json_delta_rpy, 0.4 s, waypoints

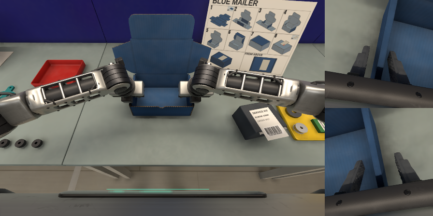R 464 -111 50, 44 0 -90, 0 -100 0, 57. L 463 119 52, 44 0 -90, 0 -100 0, 35. Base. Head 0 57. Camera 110 0 504, 54 0 -84, 0 -100 0

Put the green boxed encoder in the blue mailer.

{"right": {"position": {"x": -23.9, "y": -44.9, "z": 76.2}, "rotation": {"roll": 0.0, "pitch": 6.4, "yaw": 0.0}}, "left": {"position": {"x": -29.1, "y": 40.7, "z": 76.4}, "rotation": {"roll": -4.0, "pitch": 7.9, "yaw": -1.2}}, "base": {"forward": -0.3, "left": 0.1, "turn_left": 0.0}}
